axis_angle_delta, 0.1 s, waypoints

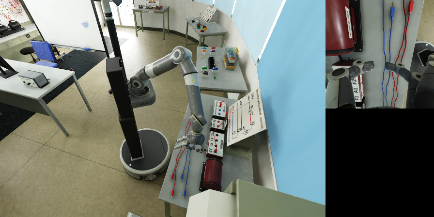R 320 -518 113, -1 -11 -99, -82 58 -5, 25, tips 0 -26 158, 30 125 157, 0 23 160, -30 125 157. Base. Camera -4 -1007 1062, 16 70 -70, 97 -25 -3

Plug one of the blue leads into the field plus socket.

position: -7.4 -6.3 -3.8; rotation: -0.50 0.84 0.22 11.4; gripper: 2.6; thumb: 0.0 -0.1 0.0; middle: 0.0 0.0 0.0; ring: 0.0 0.0 0.0
base: 0.0 0.0 0.0
